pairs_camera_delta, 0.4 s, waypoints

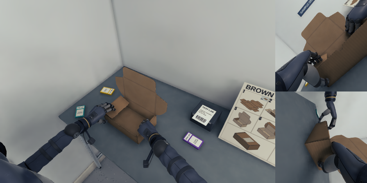R 55 204 905, 25 8 96, -80 -54 26, 4, tips 13 39 122, 21 56 124, 5 59 124, -12 61 121, -28 66 110. L -156 131 959, 42 13 90, -53 84 13, 65, tips 15 -7 124, 21 -86 126, 4 -87 125, -12 -87 121, -27 -89 109. Base. Camera 1655, -9 -71 -69

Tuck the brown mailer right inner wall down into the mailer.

R: position x=+3 y=+8 z=+8 rotation rx=+2.2 ry=-0.6 rz=-1.4 grip=-4 thumb thumb_x=+7 thumb_y=+32 thumb_z=-16 index index_x=-1 index_y=-13 index_z=-5 middle middle_x=+0 middle_y=-7 middle_z=-3 ring ring_x=+0 ring_y=-5 ring_z=-2 little little_x=+0 little_y=-4 little_z=-1 | L: position x=-19 y=-38 z=-19 rotation rx=-15.7 ry=-3.6 rz=+0.5 grip=-3 thumb thumb_x=+0 thumb_y=-1 thumb_z=+0 index index_x=+0 index_y=+1 index_z=+0 middle middle_x=-1 middle_y=+2 middle_z=+0 ring ring_x=+0 ring_y=+7 ring_z=+0 little little_x=+0 little_y=+6 little_z=+0 | base forward=+0 left=+0 turn_left=+0.0
